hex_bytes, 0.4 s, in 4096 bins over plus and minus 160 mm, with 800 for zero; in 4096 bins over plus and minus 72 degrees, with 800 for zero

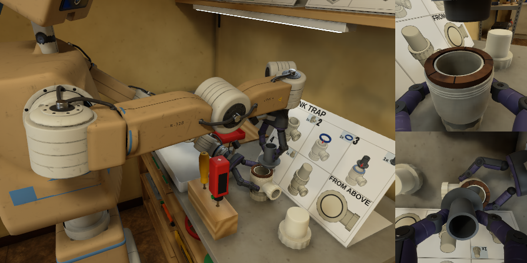R 209 441 699, 0 100 0, -41 0 91, 28, tips 0 -21 145, 0 23 146. L 199 565 720, 76 26 -60, -62 0 -78, 62, tips 0 39 145, 0 -40 147. Base. Camera 624, -1 47 88, 100 1 0

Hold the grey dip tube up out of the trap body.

8045BD7B4802804839E4A800800800800800800800801804800800800A09800800800800800800800800800
